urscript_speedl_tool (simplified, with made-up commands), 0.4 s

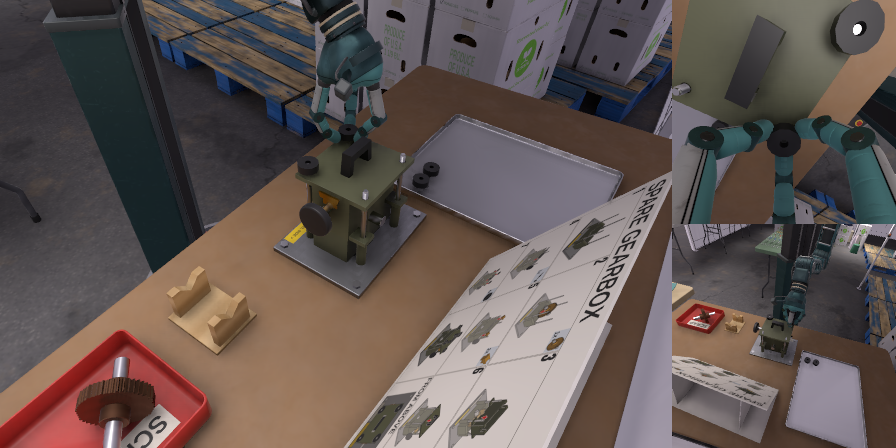R 23 411 622, 0 100 0, -80 0 60, 24, tips 0 -20 151, 18 10 151, -17 10 151. Base. Camera 571, 1 70 71, 100 -1 0

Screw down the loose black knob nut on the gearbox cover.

speedl(in_tool([0.000, 0.000, 0.000, 0.00, 0.00, 0.00]), a=5)
rq_move(201)
set_thumb([0.000, -0.052, 0.022])
set_index([0.064, 0.038, 0.037])
set_middle([-0.063, 0.036, 0.036])
set_base([0.000, 0.000, 0.000])
